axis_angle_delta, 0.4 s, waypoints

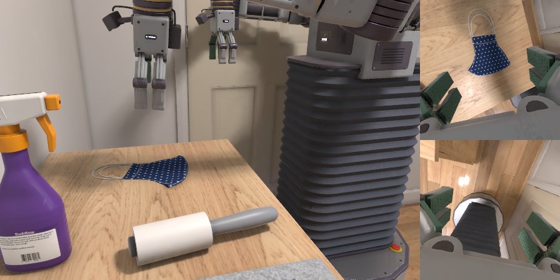R 507 15 990, 0 0 -100, 0 -100 0, 112. L 747 386 973, 6 -21 -98, -12 -97 20, 112. Camera 772 983 1098, -21 -91 -35, -97 23 0

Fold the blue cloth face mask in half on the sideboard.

right position: 0.0 0.0 0.0; rotation: 0.74 -0.67 -0.03 0.1
left position: 0.3 -2.1 -0.4; rotation: 0.80 0.20 -0.57 14.4
